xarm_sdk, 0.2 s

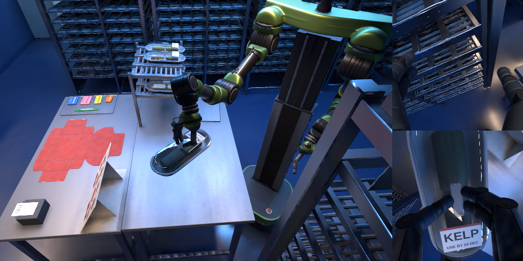R 792 -212 593, 23 -17 -96, -15 -98 14, 10, tips 0 -14 144, 12 13 146, -12 13 146. L 381 248 324, 73 46 -51, 32 -88 -34, 116, tips 0 68 146, 12 -66 147, -12 -66 147. Base. Camera 1288 217 1289, -58 -42 -69, -59 81 0
right.set_servo_cartesian([792.2, -211.9, 593.4, 171.7, -14.7, -6.7])
right.set_gripper_position(65)
right.move_thumb(0.0, -13.7, 143.9)
right.move_index(11.5, 13.0, 146.2)
right.move_middle(-11.5, 13.1, 146.0)
left.set_servo_cartesian([380.8, 247.8, 323.8, -145.9, -52.3, -8.5])
left.set_gripper_position(785)
left.move_thumb(0.0, 67.6, 145.9)
left.move_index(11.5, -65.7, 146.6)
left.move_middle(-11.5, -66.3, 147.0)
base.move(0.0, 0.0, 0.0)

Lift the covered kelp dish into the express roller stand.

right.set_servo_cartesian([792.3, -211.0, 594.7, 171.7, -14.7, -6.8])
right.set_gripper_position(0)
right.move_thumb(0.0, 10.4, 131.8)
right.move_index(11.5, -8.9, 135.3)
right.move_middle(-11.5, -8.3, 136.0)
left.set_servo_cartesian([381.0, 248.4, 323.6, -145.9, -52.4, -8.5])
left.move_thumb(0.0, 67.0, 145.9)
left.move_index(11.5, -65.7, 146.4)
left.move_middle(-11.5, -66.3, 147.1)
base.move(-1.4, -1.3, -0.4)
